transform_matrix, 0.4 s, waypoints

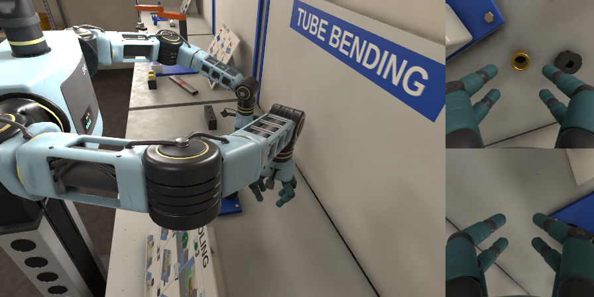R 539 -160 162, 0 0 -100, -86 52 0, 32, tips 18 -24 131, 19 24 131, -19 24 131, -19 -24 131. L 564 198 65, 0 0 -100, 49 87 0, 54, tips 19 35 131, 19 -35 131, -19 -35 131, -19 35 131. Base. Camera 315 -601 685, 16 77 -62, 98 -20 2
right matrix: -0.518 -0.856 -0.002 0.539 -0.856 0.518 0.003 -0.160 -0.001 0.003 -1.000 0.162; gripper: 0.032; thumb: 0.018 -0.024 0.131; index: 0.019 0.024 0.131; middle: -0.019 0.024 0.131; ring: -0.019 -0.024 0.131
left matrix: -0.871 0.491 -0.004 0.564 0.491 0.871 0.002 0.198 0.004 0.000 -1.000 0.065; gripper: 0.054; thumb: 0.019 0.035 0.131; index: 0.019 -0.035 0.131; middle: -0.019 -0.035 0.131; ring: -0.019 0.035 0.131
base: 0.000 0.000 0.000

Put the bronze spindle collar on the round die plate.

right matrix: -0.518 -0.856 -0.002 0.539 -0.856 0.518 0.002 -0.160 -0.001 0.003 -1.000 0.162; thumb: 0.018 -0.024 0.130
left matrix: -0.871 0.491 0.003 0.567 0.491 0.871 0.001 0.198 -0.002 0.003 -1.000 0.033; middle: -0.019 -0.034 0.131; ring: -0.019 0.036 0.131
